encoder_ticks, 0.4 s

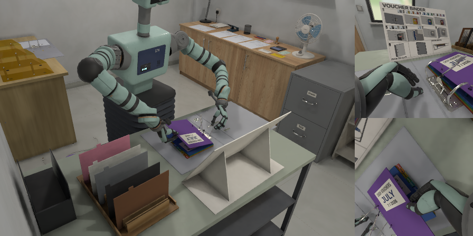R joints 101 71 -126 116 133 -14 120, 441 -151 866, 13 95 -30, 3 -30 -95, 0, tips 13 33 104, 17 44 105, 5 42 105. L joints 39 51 -48 107 64 -37 70, 490 78 836, -11 -70 -71, -99 16 0, 13, tips 13 -26 105, 18 -52 105, 4 -53 105. Torso joints 228. Base. Camera 1146 -902 1601, -58 62 -53, 72 70 3
3198,2852,613,3368,3557,1885,3419,0,13,33,104,17,44,105,5,42,105,2491,2634,1498,3264,2775,1632,2848,13,13,-26,105,18,-52,105,4,-53,105,228,0,0,2048

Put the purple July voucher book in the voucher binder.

3315,2736,510,3330,3504,1790,3591,2,13,30,104,17,47,105,5,45,105,2491,2634,1499,3266,2773,1630,2851,14,12,-26,105,18,-52,106,4,-53,105,228,0,0,2048
